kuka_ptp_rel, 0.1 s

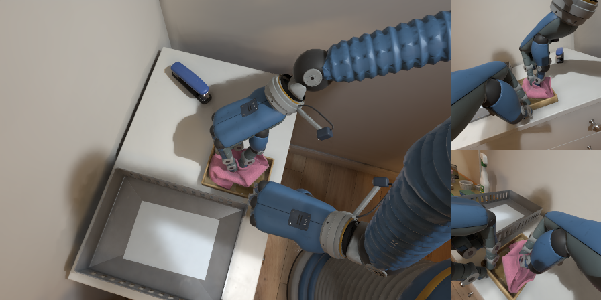R joints 93 -7 55 60 -29 -27 -32, 649 284 37, -22 16 -96, 38 92 6, 0, tips 29 60 198, 35 83 201, 11 72 101, -19 69 90. L joints 119 -10 14 135 46 68 26, 539 259 32, 32 -1 -95, -66 -72 -22, 0, tips 27 -61 198, 30 -87 200, 11 -72 102, -19 -69 90. Torso joints 305. Camera 469 417 817, 27 -15 -95, -49 -87 0

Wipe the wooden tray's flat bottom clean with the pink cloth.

R: PTP_REL {A1 1.50, A2 0.94, A3 -0.98, A4 3.61, A5 0.16, A6 2.08, A7 0.89}
L: PTP_REL {A1 0.40, A2 0.11, A3 0.11, A4 0.21, A5 0.09, A6 -0.12, A7 -0.18}
L: SET_middle({middle_x 0.0, middle_y 0.0, middle_z 1.9})
L: SET_ring({ring_x 0.0, ring_y 0.6, ring_z 1.6})
SET_torso({t1 -2.7})
